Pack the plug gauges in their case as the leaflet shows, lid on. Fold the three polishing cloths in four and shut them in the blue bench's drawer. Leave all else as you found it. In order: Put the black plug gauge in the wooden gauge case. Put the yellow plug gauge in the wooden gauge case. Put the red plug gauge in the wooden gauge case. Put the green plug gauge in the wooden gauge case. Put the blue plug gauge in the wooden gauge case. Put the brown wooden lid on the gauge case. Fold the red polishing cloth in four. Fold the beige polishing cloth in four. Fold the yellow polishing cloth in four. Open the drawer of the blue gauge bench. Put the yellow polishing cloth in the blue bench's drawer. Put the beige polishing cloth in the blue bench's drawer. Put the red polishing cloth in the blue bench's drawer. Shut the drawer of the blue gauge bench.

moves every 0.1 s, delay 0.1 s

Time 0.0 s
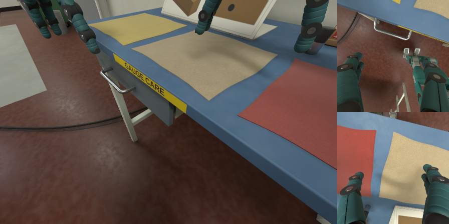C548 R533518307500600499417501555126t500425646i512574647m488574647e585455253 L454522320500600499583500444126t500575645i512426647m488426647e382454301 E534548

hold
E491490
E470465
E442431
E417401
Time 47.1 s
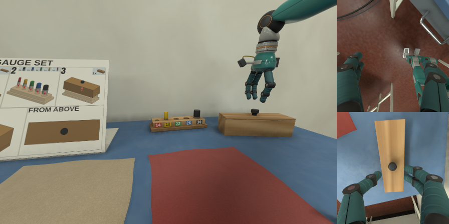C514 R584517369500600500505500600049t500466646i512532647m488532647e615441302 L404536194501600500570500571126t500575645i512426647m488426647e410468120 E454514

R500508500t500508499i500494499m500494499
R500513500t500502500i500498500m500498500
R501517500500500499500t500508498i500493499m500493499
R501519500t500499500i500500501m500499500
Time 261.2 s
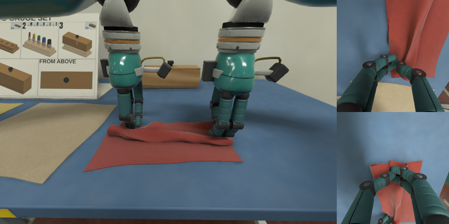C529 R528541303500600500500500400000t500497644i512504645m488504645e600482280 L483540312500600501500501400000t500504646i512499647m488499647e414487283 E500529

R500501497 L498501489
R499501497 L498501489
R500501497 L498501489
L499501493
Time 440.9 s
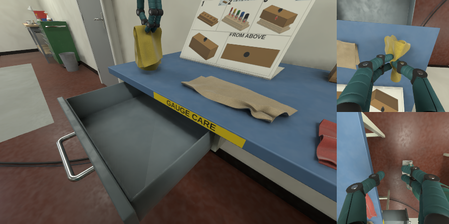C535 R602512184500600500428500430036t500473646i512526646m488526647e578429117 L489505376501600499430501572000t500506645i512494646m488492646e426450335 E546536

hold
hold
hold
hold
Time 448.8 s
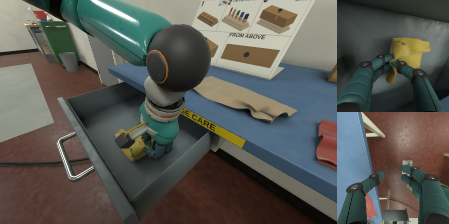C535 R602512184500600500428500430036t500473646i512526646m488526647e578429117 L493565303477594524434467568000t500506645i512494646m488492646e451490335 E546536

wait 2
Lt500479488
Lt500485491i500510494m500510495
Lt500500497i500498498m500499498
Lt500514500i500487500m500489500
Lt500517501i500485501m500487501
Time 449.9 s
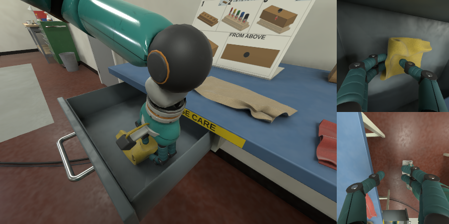C535 R602512184500600500428500430036t500473646i512526646m488526647e578429117 L493565303477595523434467568028t500523646i512478646m488478646e451490335 E546536

hold
L501500499499500499500t500499500
L502501498497500497500
L502501498496500496500
L502501498495500495500
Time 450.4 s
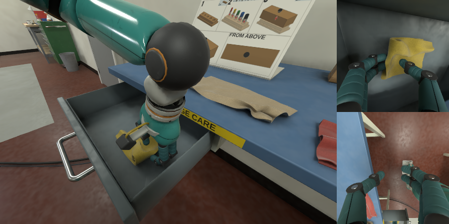C535 R602512184500600500428500430036t500473646i512526646m488526647e578429117 L494565302481596520433472569027t500523646i512478646m488478647e449490336 E546536

L502501497494500495500
L502501497494500495500
L503501497494500495500
L502501497494500495500
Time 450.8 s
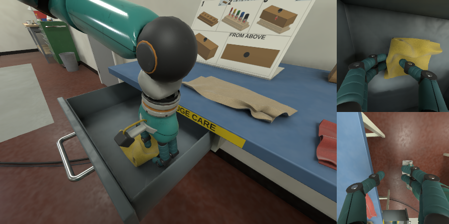C535 R602512184500600500428500430036t500473646i512526646m488526647e578429117 L495565301488599512431483571027t500522646i512478646m488478647e444488336 E546536

L502501497494500495500
L502500497495500494500
L502500497495500494500
L501500498494500495500
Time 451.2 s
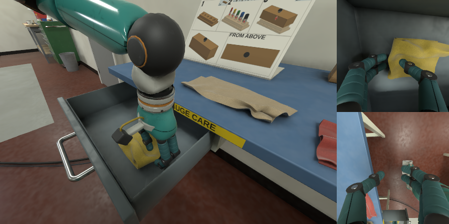C535 R602512184500600500428500430036t500473646i512526646m488526647e578429117 L497565299497600504430495571027t500522646i512478646m488478647e438486336 E546536

L502500498494500495500
L502498498494500495500
L501497498494500495500
L500495499495500495500
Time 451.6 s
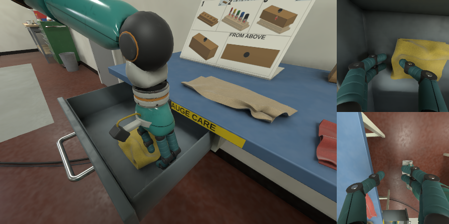C535 R602512184500600500428500430036t500473646i512526646m488526647e578429117 L497565298504600495430506571027t500522646i512478646m488478647e433483336 E546536

L500493500497500496500
L499488501
L497482502
L497479503501500501500
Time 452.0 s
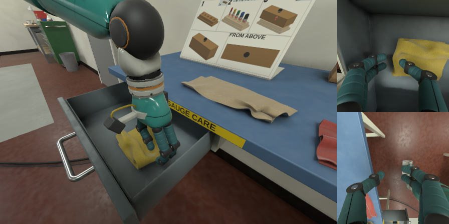C535 R602512184500600500428500430036t500473646i512526646m488526647e578429117 L497559299508599493431511571027t500522646i512478646m488478647e429479336 E546536

L498478504501500502500
L498480503501500502500
L499480504502500502500
L499481504503500503500
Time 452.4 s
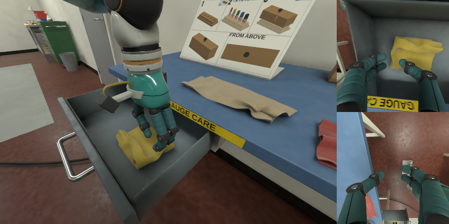C535 R602512184500600500428500430036t500473646i512526646m488526647e578429117 L496550300505600495431507572027t500522646i512478646m488478647e429473336 E546536

L499481505
L499482506502500502500
L498484505502500502500
L499488504502500502500
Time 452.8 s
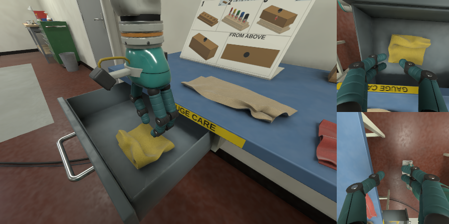C535 R602512184500600500428500430036t500473646i512526646m488526647e578429117 L495542302502600498431503572027t500522646i512478646m488478647e429468337 E546536

L500491503
L500495502
hold
L500500500
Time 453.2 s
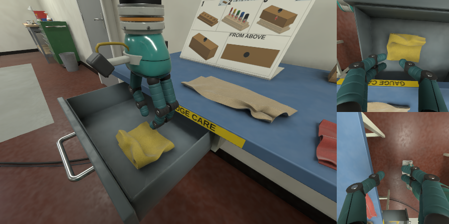C535 R602512184500600500428500430036t500473646i512526646m488526647e578429117 L495540303501600499431501572027t500522646i512478646m488478647e429467337 E546536

hold
hold
L500505499
L500510499
L501516498
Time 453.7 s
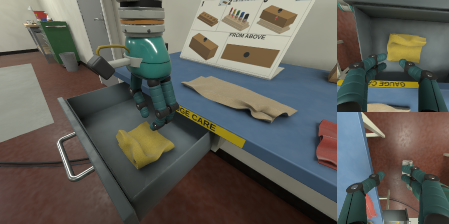C535 R602512184500600500428500430036t500473646i512526646m488526647e578429117 L495542303501600499430501572027t500522646i512478646m488478647e429468337 E546536

L502520498e507511501
L502524497
L502526497
L502526497
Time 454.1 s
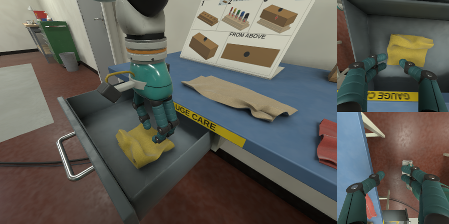C535 R602512184500600500428500430036t500473646i512526646m488526647e578429117 L496552302501600499430501572027t500522646i512478646m488478647e432474337 E546536

L502526497
L502525497
L501523497
L501517498500500500500
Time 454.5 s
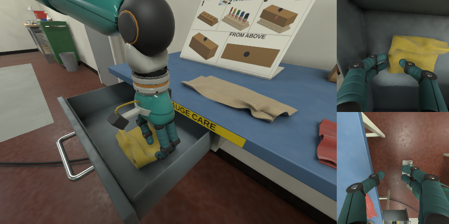C535 R602512184500600500428500430036t500473646i512526646m488526647e578429117 L497563301501600499430501572027t500522646i512478646m488478647e434482336 E546536

L500512499
L500506500
hold
hold
